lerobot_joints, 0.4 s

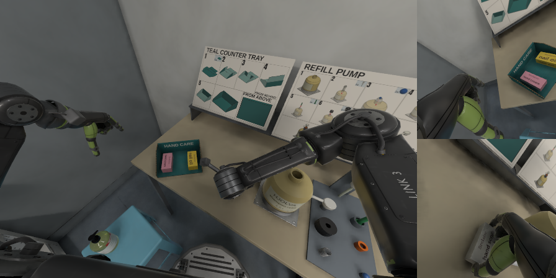R joints 94 13 -117 123 58 -98 148, 370 -61 825, 0 0 -100, 83 -56 0, 55, tips 15 0 123, 15 95 121, 7 44 74, -10 40 66, -22 39 59. L joints 8 68 24 125 73 -94 21, 384 390 1005, 0 0 -100, -100 8 0, 72, tips 15 12 123, 15 -106 124, 6 -44 74, -10 -40 66, -22 -39 60. Torso joints 370. Base. Head 8 45. Camera 102 14 1341, 70 10 -71, 14 -99 0
{"right_j1.pos": 94.1, "right_j2.pos": 12.7, "right_j3.pos": -116.7, "right_j4.pos": 122.9, "right_j5.pos": 58.5, "right_j6.pos": -97.7, "right_j7.pos": 148.5, "right_grip.pos": 57, "right_thumb_x.pos": 15.4, "right_thumb_y.pos": -0.5, "right_thumb_z.pos": 123.1, "right_index_x.pos": 14.9, "right_index_y.pos": 95.0, "right_index_z.pos": 121.2, "right_middle_x.pos": 6.6, "right_middle_y.pos": 43.6, "right_middle_z.pos": 73.9, "right_ring_x.pos": -9.8, "right_ring_y.pos": 40.3, "right_ring_z.pos": 66.2, "right_little_x.pos": -21.6, "right_little_y.pos": 38.9, "right_little_z.pos": 59.4, "left_j1.pos": 8.2, "left_j2.pos": 67.7, "left_j3.pos": 23.7, "left_j4.pos": 125.4, "left_j5.pos": 72.8, "left_j6.pos": -94.5, "left_j7.pos": 20.8, "left_grip.pos": 75, "left_thumb_x.pos": 15.3, "left_thumb_y.pos": 11.9, "left_thumb_z.pos": 122.7, "left_index_x.pos": 14.7, "left_index_y.pos": -105.7, "left_index_z.pos": 123.6, "left_middle_x.pos": 6.2, "left_middle_y.pos": -43.8, "left_middle_z.pos": 74.1, "left_ring_x.pos": -10.1, "left_ring_y.pos": -40.4, "left_ring_z.pos": 66.0, "left_little_x.pos": -21.6, "left_little_y.pos": -38.9, "left_little_z.pos": 59.5, "t1.pos": 370.2, "forward.pos": 0.0, "left.pos": 0.0, "turn_left.pos": 0.0, "pan.pos": 7.9, "tilt.pos": 45.0}

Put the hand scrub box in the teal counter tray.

{"right_j1.pos": 96.0, "right_j2.pos": 13.7, "right_j3.pos": -114.9, "right_j4.pos": 124.5, "right_j5.pos": 60.2, "right_j6.pos": -98.3, "right_j7.pos": 146.9, "right_grip.pos": 42, "right_thumb_x.pos": 15.3, "right_thumb_y.pos": 15.6, "right_thumb_z.pos": 126.3, "right_index_x.pos": 15.5, "right_index_y.pos": 76.9, "right_index_z.pos": 126.7, "right_middle_x.pos": 6.6, "right_middle_y.pos": 43.7, "right_middle_z.pos": 69.7, "right_ring_x.pos": -9.8, "right_ring_y.pos": 40.2, "right_ring_z.pos": 61.9, "right_little_x.pos": -20.1, "right_little_y.pos": 39.0, "right_little_z.pos": 55.2, "left_j1.pos": 8.1, "left_j2.pos": 67.7, "left_j3.pos": 23.7, "left_j4.pos": 125.4, "left_j5.pos": 72.8, "left_j6.pos": -94.5, "left_j7.pos": 20.8, "left_grip.pos": 75, "left_thumb_x.pos": 14.6, "left_thumb_y.pos": 12.6, "left_thumb_z.pos": 122.5, "left_index_x.pos": 14.8, "left_index_y.pos": -105.9, "left_index_z.pos": 123.6, "left_middle_x.pos": 6.2, "left_middle_y.pos": -43.8, "left_middle_z.pos": 74.2, "left_ring_x.pos": -10.1, "left_ring_y.pos": -40.4, "left_ring_z.pos": 65.9, "left_little_x.pos": -21.3, "left_little_y.pos": -38.8, "left_little_z.pos": 59.6, "t1.pos": 370.2, "forward.pos": 0.0, "left.pos": 0.0, "turn_left.pos": 0.0, "pan.pos": 7.8, "tilt.pos": 45.0}
